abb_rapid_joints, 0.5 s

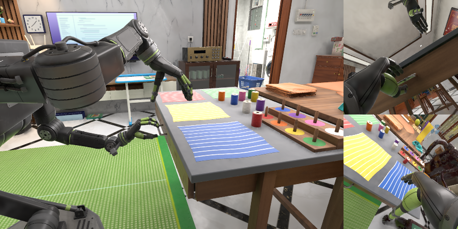R joints 90 23 -75 93 -124 91 -115, 560 -49 875, 0 0 -100, 100 0 0, 96, tips 15 -12 123, 21 106 124, 4 106 125, -13 107 122, -28 104 102. L joints -2 11 -16 83 18 39 -8, 527 160 667, 97 -16 -17, -17 3 -98, 35, tips 15 -21 124, 21 -72 125, 4 -72 125, -12 -73 122, -27 -75 109. Torso joints 230. Base. Camera 433 -675 1041, 19 92 -33, 98 -21 -2
T_ROB_R: MoveAbsJ [89.7,22.7,-75.0,92.9,-124.0,90.5,-114.5], vmax, fine, tool0;
T_ROB_R: g_MoveTo 96.0;
T_ROB_R: Set_thumb [14.9,-12.0,123.1];
T_ROB_R: Set_index [21.1,105.6,124.2];
T_ROB_R: Set_middle [3.9,106.2,125.3];
T_ROB_R: Set_ring [-12.6,106.7,121.6];
T_ROB_R: Set_little [-28.2,104.4,102.2];
T_ROB_L: MoveAbsJ [-2.2,11.0,-15.9,82.9,17.8,39.4,-8.3], vmax, fine, tool0;
T_ROB_L: g_MoveTo 35.4;
T_ROB_L: Set_thumb [15.0,-21.4,124.2];
T_ROB_L: Set_index [20.8,-71.9,125.4];
T_ROB_L: Set_middle [4.3,-71.8,125.2];
T_ROB_L: Set_ring [-12.2,-72.7,121.5];
T_ROB_L: Set_little [-27.4,-75.0,109.0];
Set_torso [230.0];
Set_base [0.0,0.0,0.0];

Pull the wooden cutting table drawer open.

T_ROB_R: MoveAbsJ [89.4,22.8,-75.2,93.1,-124.2,90.4,-114.4], vmax, fine, tool0;
T_ROB_L: MoveAbsJ [1.6,10.5,-16.3,78.7,17.7,39.8,-7.4], vmax, fine, tool0;
T_ROB_L: g_MoveTo 35.7;
T_ROB_L: Set_thumb [15.4,-21.4,124.6];
T_ROB_L: Set_index [20.8,-71.5,125.5];
T_ROB_L: Set_middle [4.3,-72.0,125.3];
T_ROB_L: Set_ring [-12.3,-73.4,121.5];
Set_base [0.1,0.0,0.0];
